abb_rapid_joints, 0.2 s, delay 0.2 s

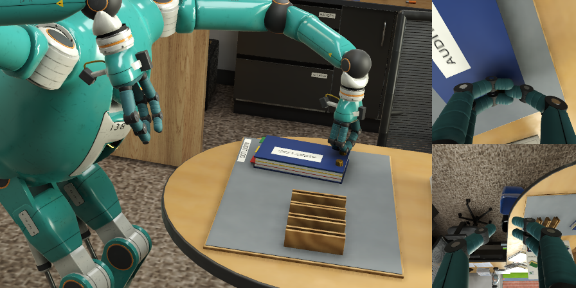R joints 90 128 -43 122 118 -75 -77, 414 -393 1033, 36 8 -93, -25 97 -1, 27, tips 0 -23 146, 12 21 147, -12 21 147. L joints 104 64 -78 76 -87 80 108, 613 276 780, 0 0 -100, 29 96 0, 0, tips 0 10 128, 12 4 126, -12 7 124. Torso joints 367. Base. Camera 971 -1397 1521, -36 84 -40, 91 42 6
T_ROB_R: MoveAbsJ [89.9,127.9,-43.0,121.6,117.9,-75.2,-76.9], vmax, fine, tool0;
T_ROB_R: g_MoveTo 26.6;
T_ROB_R: Set_thumb [0.0,-22.5,145.5];
T_ROB_R: Set_index [11.5,21.0,146.9];
T_ROB_R: Set_middle [-11.5,21.2,147.0];
T_ROB_L: MoveAbsJ [103.5,63.6,-78.5,75.7,-87.1,80.3,108.2], vmax, fine, tool0;
T_ROB_L: g_MoveTo 0.0;
T_ROB_L: Set_thumb [0.0,10.0,127.5];
T_ROB_L: Set_index [11.5,4.5,125.7];
T_ROB_L: Set_middle [-11.5,6.5,123.6];
Set_torso [367.0];
Set_base [0.0,0.0,0.0];

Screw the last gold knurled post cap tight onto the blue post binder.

T_ROB_R: MoveAbsJ [89.9,127.9,-43.0,121.5,117.9,-75.2,-76.9], vmax, fine, tool0;
T_ROB_R: Set_thumb [0.0,-22.6,145.6];
T_ROB_R: Set_index [11.5,20.9,146.9];
T_ROB_R: Set_middle [-11.5,21.1,147.0];
T_ROB_L: MoveAbsJ [103.6,63.4,-78.9,76.3,-86.9,80.0,76.1], vmax, fine, tool0;
T_ROB_L: Set_thumb [0.0,-8.2,116.1];
T_ROB_L: Set_index [11.5,13.0,121.1];
T_ROB_L: Set_middle [-11.5,12.4,121.3];
Set_base [0.1,-0.1,0.0];
